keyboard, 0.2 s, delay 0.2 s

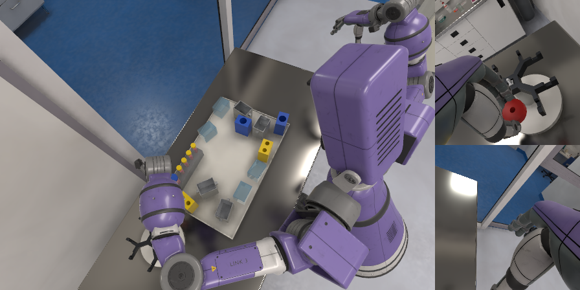R 410 747 748, 0 100 0, -56 0 83, 96, tips 15 -12 123, 21 106 124, 4 106 125, -12 107 122. L -288 845 138, 0 100 1, 35 -1 94, 23, tips 15 -27 124, 23 -67 126, 6 -62 124, -10 -43 55. Base. Camera 1030, -10 91 41, 99 11 0

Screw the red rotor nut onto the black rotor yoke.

L> a10 r3 s19 q17 x15
